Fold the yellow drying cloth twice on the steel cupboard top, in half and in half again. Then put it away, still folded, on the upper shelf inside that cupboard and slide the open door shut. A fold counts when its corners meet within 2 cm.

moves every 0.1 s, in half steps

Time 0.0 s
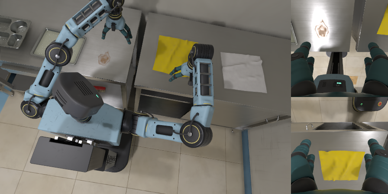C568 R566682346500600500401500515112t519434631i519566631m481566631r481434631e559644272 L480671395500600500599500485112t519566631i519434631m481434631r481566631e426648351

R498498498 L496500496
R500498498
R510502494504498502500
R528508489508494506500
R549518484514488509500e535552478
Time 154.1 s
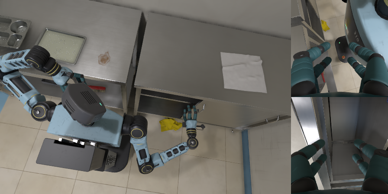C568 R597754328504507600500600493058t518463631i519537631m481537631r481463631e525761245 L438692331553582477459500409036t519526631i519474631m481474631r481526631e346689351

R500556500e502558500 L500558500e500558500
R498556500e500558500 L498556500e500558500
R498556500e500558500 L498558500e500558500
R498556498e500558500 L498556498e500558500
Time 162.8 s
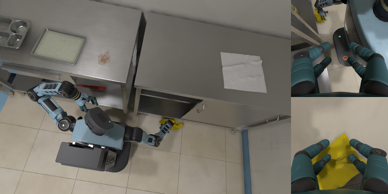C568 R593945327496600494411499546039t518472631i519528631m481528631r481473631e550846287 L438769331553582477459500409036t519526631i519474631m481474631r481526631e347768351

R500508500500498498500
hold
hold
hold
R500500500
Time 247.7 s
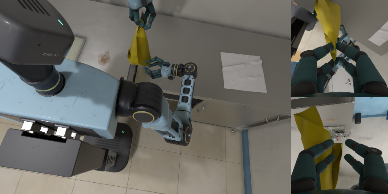C568 R520690365412537529469500405019t518483630i519517630m481517630r481484630e549667275 L512627377531593483586480547000t519498630i519486630m481493631r481503631e423577358

R434502503t500505499i500492498m500493498r500508498
R436502505500502504500t500498501i500502501m500503501r500496501
R438502505500500504500m500503501
R446502505
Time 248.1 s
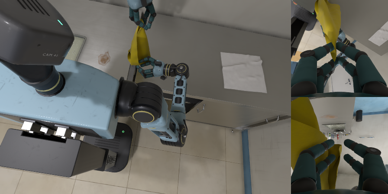C568 R511690366411535530468499405019t518482631i519517630m481518630r481482630e545670274 L512627377531593483586480547000t519498630i519486630m481493631r481503631e423577358

R456500504r500498501
R472498503
R484498501
hold
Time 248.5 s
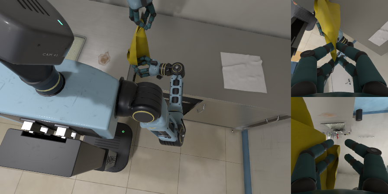C568 R506690367411534530468499405021t518481631i519518630m481519631r481481631e544671274 L512627377531593483586480547000t519498630i519486630m481493631r481503631e423577358

hold
hold
hold
hold
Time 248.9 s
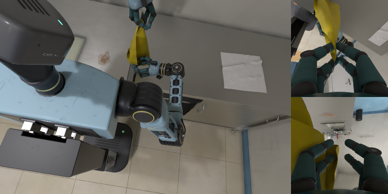C568 R506690367411534530468499405021t518481631i519518630m481519631r481481631e544671274 L512627377531593483586480547000t519498630i519486630m481493631r481503631e423577358

hold
hold
hold
hold
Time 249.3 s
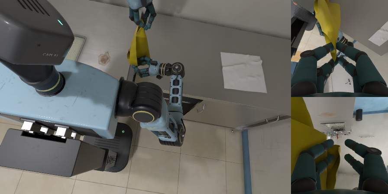C568 R506690367411534530468499405021t518481631i519518630m481519631r481481631e544671274 L512627377531593483586480547000t519498630i519486630m481493631r481503631e423577358

hold
hold
Rt500505500i500496501m500496500r500505500
hold
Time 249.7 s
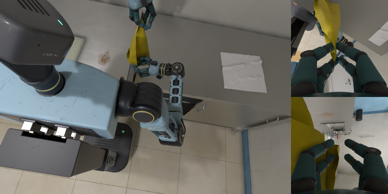C568 R506690367411534530468499405017t518483631i519517631m481517631r481483631e544671274 L512627377531593483586480547000t519498630i519486630m481493631r481503631e423577358

Rt500505500m500496500r500506500
Rt500505500i500495500m500496500r500506500
Rt500505500i500494500m500496500r500505500
Rt500505500i500494500m500496500r500506500
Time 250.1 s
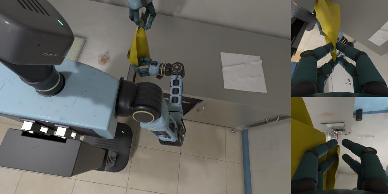C568 R506690367411534530468499405005t518490631i519511631m481513631r481489631e544671274 L512627377531593483586480547000t519498630i519486630m481493631r481503631e423577358

Rt500505500i500494500m500496500r500506500
Rt500505500i500494500m500496500r500506500
Rt500505500i500494500m500496500r500506500
Rt500505500i500494500m500496501r500506500
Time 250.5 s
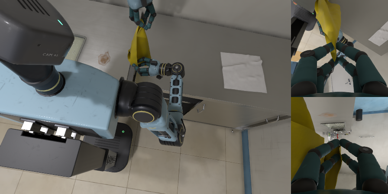C568 R506690367411534530468499405000t518494632i519507632m481510632r481494632e544671274 L512627377531593483586480547000t519498630i519486630m481493631r481503631e423577358

Rt500506500i500493499m500495500r500506499
Rt500506499m500493499
Rm500492499
Rm500493498r500505498
Rt500509496i500486494m500489495r500512494
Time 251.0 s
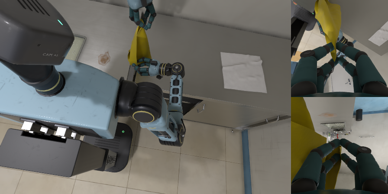C568 R506690367411534530468499405000t518495633i519507634m481509633r481494633e544671274 L512627377531593483586480547000t519498630i519486630m481493631r481503631e423577358

Rt500516492i500476488m500479489r500523488
Rt500522487i500467479m500470481r500532480
Rt500524485i500465476m500468478r500533477
Rr500533477
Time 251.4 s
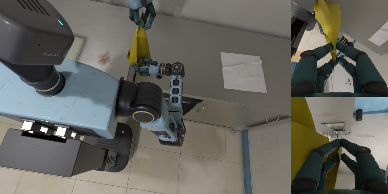C568 R506690367411534530468499405000t518497632i519507633m481508632r481496632e544671274 L512627377531593483586480547000t519498630i519486630m481493631r481503631e423577358

hold
Rt500522486m500468479
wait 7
R498496498 L496496496
R498484498e496488502 L496484496e504482498
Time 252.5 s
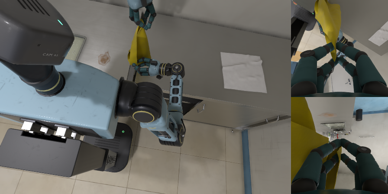C568 R506690367411534530468499405000t518497632i519507634m481508632r481496632e544671274 L512627377531593483586480547000t519498630i519486630m481493631r481503631e423577358

R498466498e496470502 L496466498e504466498
R496450498e496454502 L498450498e504450498
R496444496e498444502 L498444498e504446500
R496452496e498450502 L498452496e502452500
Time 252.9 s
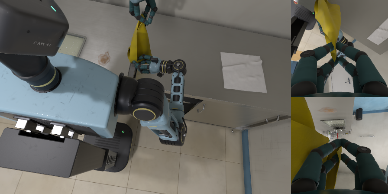C568 R506683367411534530468499405000t518497632i519507634m481508632r481496632e543665274 L512620377531593483586480547000t519498630i519486630m481493631r481503631e424570357

Re500468502 L496468496
R498486498
hold
hold
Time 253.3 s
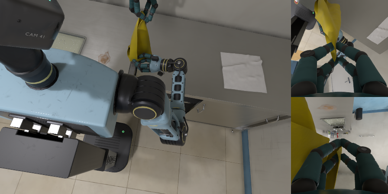C568 R506680367411534530468499405000t518497632i519507634m481508632r481496632e543661274 L512617377531593483586480547000t519498630i519486630m481493631r481503631e424566357

hold
hold
hold
hold
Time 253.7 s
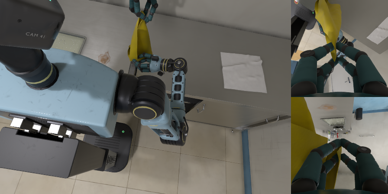C568 R506680367411534530468499405000t518497632i519507634m481508632r481496632e543661274 L512617377531593483586480547000t519498630i519486630m481493631r481503631e423566357

hold
hold
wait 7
R500496496 L496500500498490500500
R504494494502502498500 L496502502496478498500
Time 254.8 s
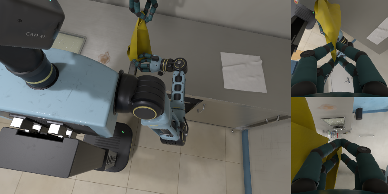C568 R506680367411534530468499405000t518497632i519507634m481508632r481496632e543661274 L512617377532593483585480548000t519498630i519486630m481493631r481503631e423566357

R508494492502502496500 L496504504494464498500
R512492489502502494500 L496506504492454498500
R513490487500502492500 L494508506490444498500
R517490485500504490500 L494508508488438497500
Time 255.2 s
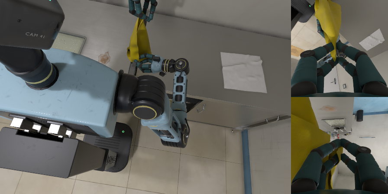C568 R509679365413537531467501406000t518497632i519507634m481508632r481496632e544660273 L512618378536592487570482569000t519498630i519486630m481493631r481503631e421564357

R519490485500504490500 L494508510486434495500
R519490485500504490500 L494508510484432493500
R519490485500504490500 L494508510482430493500
R517490485500504490500 L494510508480432491500e489476484
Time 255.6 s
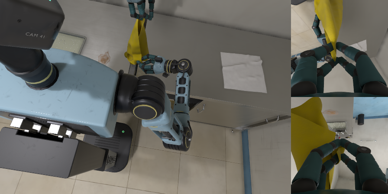C568 R512678363415542533465502406000t518497632i519507634m481508632r481496632e546658270 L512620380543590494540487591000t519498630i519486630m481493631r481503631e418561356

R519490485502504490500 L494510508478432491500e491476482
R519490485502504490500 L494510508477432489500
R523488487502504490500 L494512508477434487500
R529486487502504490500 L494514508477434483500
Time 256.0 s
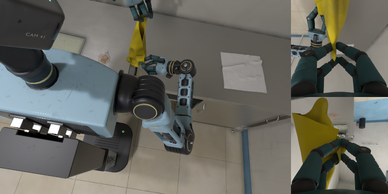C568 R516676361419546535463505407000t518497632i519507634m481508632r481496632e547656267 L512622382550587500504498600000t519498630i519486630m481493631r481503631e416557353

R535484488501506488500 L492518506475436481500
R541484488501506486500 L492520504475438477500
R545482488503506486500 L490522502473438475500
R547482488503504486500 L490522502471440473500
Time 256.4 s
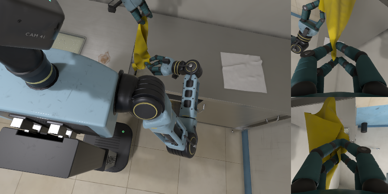C568 R523674360423551538460509409000t518497632i519507634m481508632r481496632e549654264 L512625383559581507471513595000t520498630i519486630m481493631r481503631e413554351

R549482488503504486500 L490522502469442473500
R549482488503504484500 L490522502467444472500
R550482490503506484500 L490524502467446472500
R546482490503506486500 L490524502467448472500
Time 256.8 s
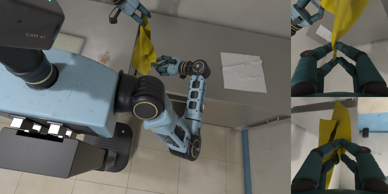C568 R531672358429557541459514410000t518497632i519507634m481508632r481496632e551651262 L511628384567573512448535578000t520498630i519486630m481493631r481503631e411552351

R542484490501504488500 L490520500469454473500
R536486490501504488500 L490518500471460475500
R530488493502502490500 L492514500477468479500
R522490493502502492500 L492510500481476483500
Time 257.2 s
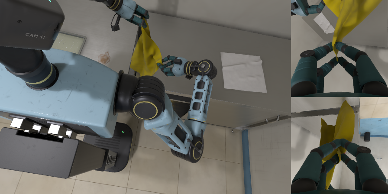C568 R537670357433560543458517411000t518497632i519507634m481508632r481496632e552650261 L510631385573566517439553559000t520498630i519486630m481493631r481503631e409553352

R514494495 L494506500
L496502498494492494500
hold
hold
